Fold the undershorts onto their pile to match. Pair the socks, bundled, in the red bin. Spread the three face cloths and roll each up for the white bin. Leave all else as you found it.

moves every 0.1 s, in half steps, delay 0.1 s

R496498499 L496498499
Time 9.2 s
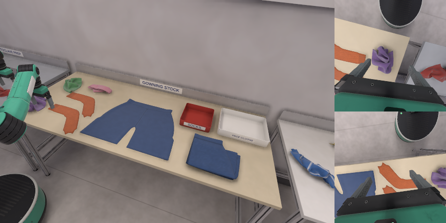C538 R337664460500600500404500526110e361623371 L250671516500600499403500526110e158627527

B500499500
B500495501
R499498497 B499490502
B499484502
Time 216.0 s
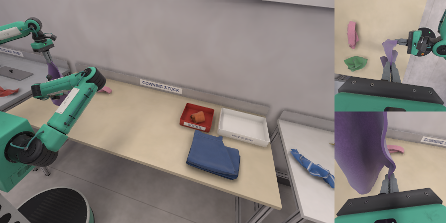C538 R346674510518558580597475496003e420609449 L330625521510600499470502404004e243595484

R538502506484478492500 L504518512500502489500
R539500504484478492500 L504518512497500490500
R541496505482478491500 L504518512497500490500
R543492505482480491500 L504518512500502489500
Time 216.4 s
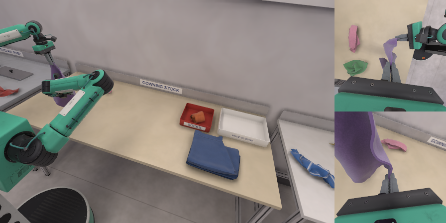C538 R354675512510567574594470515003e431609443 L330629524517599497470502405004e240599486

R542490503484480492500 L504518512500502489500
R542488503484478492500 L502518511500502489500
R541486505482478491500e533496468 L502518511500500489500
R540484506482478491500 L504520512500500489500
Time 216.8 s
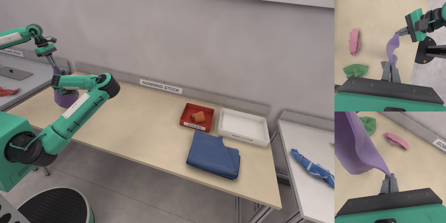C538 R364673513503575566588467533003e441610436 L331634527524597496469504405004e237604488

R537482505483478489500 L501518513499500491500
R534482506485478490500 L501518513499502491500
R531482509484480492500 L504518512500502489500
R529480509482480491500 L504518512500500489500
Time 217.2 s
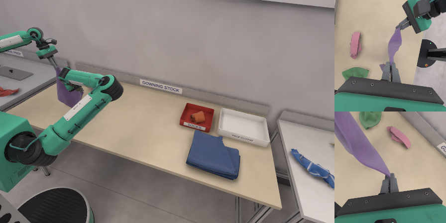C538 R372669515499584554578467553003e447609430 L332639531532595495470506405004e234609490

R529476509483478489500 L501518513498500489500e493518508
R528474510483478489500 L501518513498502489500
R526474512482478491500 L502518511500502489500
R524476511484478492500 L502520511500500489500
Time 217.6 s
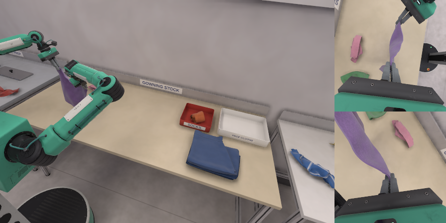C538 R377665517497590544568470567003e447610429 L332643534539592494470506405004e232612491

R522478510484478492500 L504518512500500489500
R519480511483480489500 L504518512500502489500
R517480513483480489500 L503518514500502489500
R515480512484480492500 L501518513500500489500
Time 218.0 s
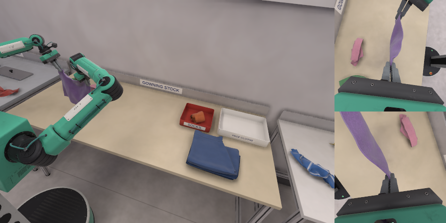C538 R382660520497595531555475580003e445610432 L333647537545589493470508405004e230617492

R517482513484478492500 L502518511499500491500
R517482513483478489500 L504518512499500491500
R515484512483478489500 L504518512500502489500
R512484513484480492500 L502518511500502489500
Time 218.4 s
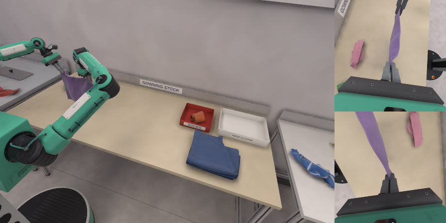C538 R385657523500598519540483590003e440610436 L334652540551585492470509405004e229621494

R510486512484480492500 L502518511500500489500
R508490507489488494500 L502510507
hold
L501496496500500500500
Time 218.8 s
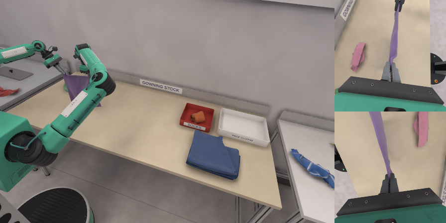C538 R387655526503600509530490595003e434610441 L334655543557582492471510405004e227626495

hold
hold
hold
hold
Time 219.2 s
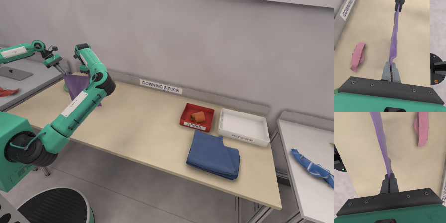C538 R387655526503600509530490595003e434610441 L334655542557582491471510405004e227626495

R500498496500498500500
hold
hold
R501498498
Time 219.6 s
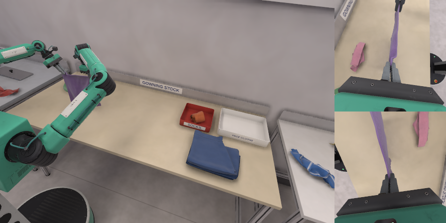C538 R387655526503600509529490595003e434610441 L334655542556582491471510405004e227626495

hold
hold
hold
hold
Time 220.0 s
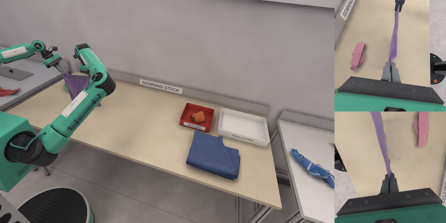C538 R387655526503600509529490595003e434610441 L334655542556582491471510405004e227626495

hold
hold
hold
hold
